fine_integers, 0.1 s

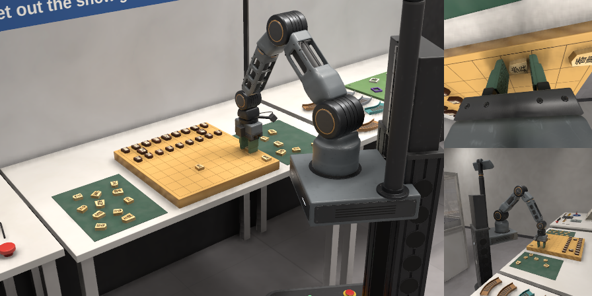R 280 -350 49, 0 0 -100, -52 85 0, 38. Base. Camera 518 1542 968, -7 -90 -44, -100 9 -3
27987,-35017,4860,8457,-30214,1,3778,0,0,0

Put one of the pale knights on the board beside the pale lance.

27985,-35021,5952,8455,-30215,11,4378,-1,1,3
